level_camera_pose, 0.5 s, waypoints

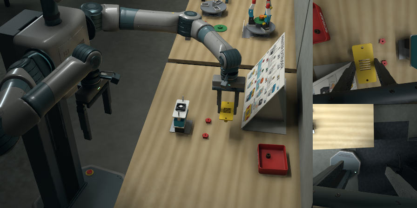R -240 970 1113, 0 100 0, -40 0 -92, 128. L 242 1210 1440, 1 100 0, -98 1 21, 54. Base. Camera 1333, -3 63 78, 100 5 0
R440743528500600500460500408128 L561803610501600500402501521054 B500500500

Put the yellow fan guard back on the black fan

R440742528500600500460500408128 L538788615500600500402500522043
